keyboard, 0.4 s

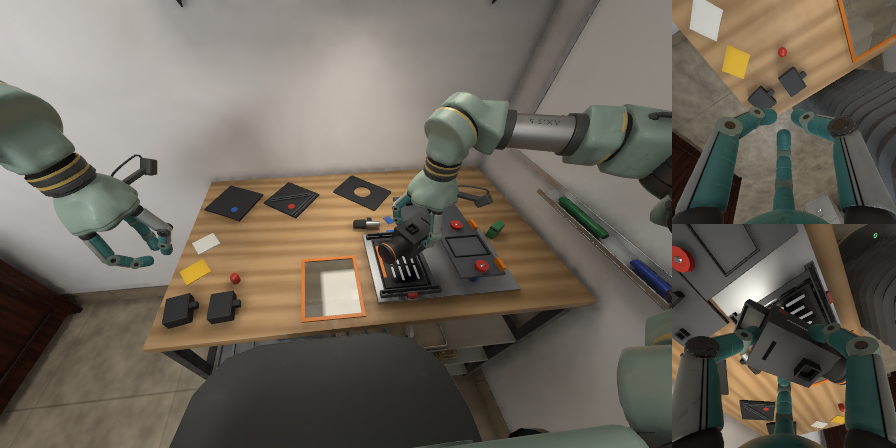R 190 406 378, 0 100 0, -82 0 -57, 61, tips 0 -37 146, 34 19 146, -34 20 146. L -320 343 266, 18 98 2, 98 -18 10, 20, tips 0 18 147, 16 -9 147, -15 -9 147. Base. Head -6 46. Camera 1340, 0 72 69, 100 0 0

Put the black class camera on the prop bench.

R> a72 f2 s11 q14 x15 L> x1
